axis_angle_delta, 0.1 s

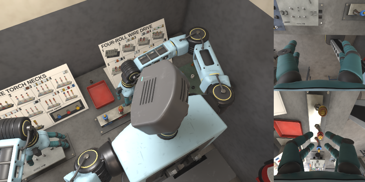R 360 4 185, 0 20 -98, -100 -7 -1, 29, tips 18 -23 131, 19 22 131, -19 22 131, -19 -23 131. L 244 375 333, 0 0 -100, 0 -100 0, 112, tips 19 66 131, 19 -66 131, -19 -66 131, -19 66 131. Base. Camera -88 165 1079, 45 -23 -86, -49 -87 -2

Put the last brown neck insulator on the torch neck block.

right position: 1.0 -7.0 0.1; rotation: -0.43 -0.11 0.90 6.1; gripper: 3.0; thumb: 0.0 0.0 0.0; index: 0.0 0.0 0.0; middle: 0.0 0.0 0.0; ring: 0.0 0.0 0.0
left position: 0.0 -0.1 0.0; rotation: 0.91 -0.40 -0.08 0.2
base: 0.0 0.0 0.0
